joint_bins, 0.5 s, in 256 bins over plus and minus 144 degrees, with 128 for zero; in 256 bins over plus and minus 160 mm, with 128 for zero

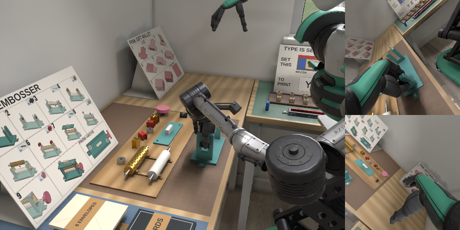R joints 67 130 -31 127 118 -63 13, 365 -400 1087, 0 0 -100, 100 0 0, 96, tips 15 -12 123, 21 106 124, 4 106 125, -13 107 122, -28 104 102. L joints 72 38 -70 103 96 -67 -47, 435 0 810, -1 -4 -100, 22 97 -4, 14, tips 15 -32 124, 21 -61 125, 4 -61 125, -12 -68 121, -27 -79 110. Torso joints 180. Base. Camera 459 859 1295, 9 -90 -42, -99 -10 1

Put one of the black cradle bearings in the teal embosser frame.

128 128 128 128 128 128 128 255 128 128 128 128 128 128 128 128 128 128 128 128 128 128 128 127 128 127 127 127 129 127 2 128 128 128 128 128 128 128 128 128 128 128 128 128 128 128 128 128 128 128
